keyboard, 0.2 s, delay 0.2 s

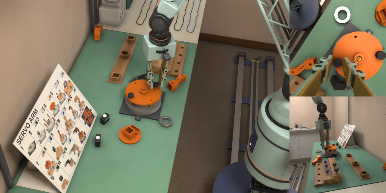R 95 1238 1336, -1 100 1, -96 -1 -27, 33. Base. Camera 1339, 3 71 71, 100 -4 0

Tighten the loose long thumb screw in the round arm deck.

> i1 q16 x19
